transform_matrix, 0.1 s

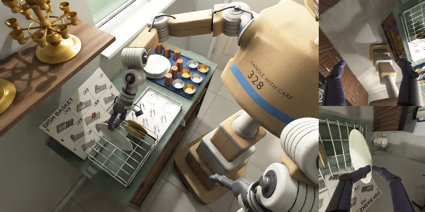R 593 -276 1161, 63 19 -75, 69 31 65, 0, tips 0 -8 144, 0 5 144. L 441 172 1338, 0 0 -100, 0 -100 0, 126, tips 0 75 146, 0 -74 147. Base. Camera 614 93 1848, -30 -44 -85, -84 55 1
right matrix: -0.357 0.692 0.628 0.593 0.932 0.305 0.194 -0.276 -0.058 0.655 -0.754 1.161; gripper: 0.000; thumb: 0.000 -0.008 0.144; index: 0.000 0.005 0.144
left matrix: 1.000 0.000 -0.002 0.441 0.000 -1.000 0.002 0.172 -0.002 -0.002 -1.000 1.338; gripper: 0.126; thumb: 0.000 0.075 0.146; index: 0.000 -0.074 0.147
base: 0.000 0.000 0.000

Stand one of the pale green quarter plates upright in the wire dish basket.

right matrix: -0.357 0.691 0.628 0.591 0.932 0.305 0.193 -0.277 -0.058 0.655 -0.754 1.158; thumb: 0.000 0.017 0.128; index: 0.000 -0.026 0.123
left matrix: 1.000 0.000 -0.001 0.440 0.000 -1.000 0.001 0.172 -0.001 -0.001 -1.000 1.338
